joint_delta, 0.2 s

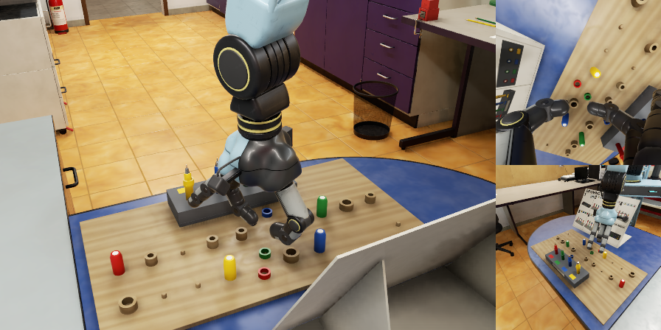R joints 11 34 -6 128 -1 16 -3, 547 -162 106, 2 -8 -100, 98 -21 4, 29, tips 0 -27 157, 30 125 157, 0 25 160, -30 124 157. Torso joints 530. Camera 254 378 566, 44 -75 -49, -87 -49 -3

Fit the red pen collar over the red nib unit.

R503543504491501470499499t500500500i500500500m500500500r500499501
